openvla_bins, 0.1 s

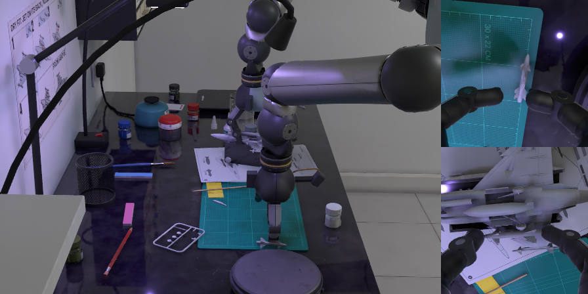R 83 -19 1644, 3 90 44, 96 10 -27, 56, tips 0 -40 145, 23 93 137, 0 34 146, -23 93 137. L 102 165 1330, -1 89 46, -1 46 -89, 20, tips 0 20 129, 23 -102 129, 0 -18 130, -23 -103 129. Base. Camera 1476, 1 -91 -41

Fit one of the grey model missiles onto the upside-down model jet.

128 128 128 128 126 127 84 128 128 128 128 128 128 128 129 128 128 128 128 128 129 128 128 128 128 34 128 126 129 128 128 128 128 130 128 128 128 128 128 128 128
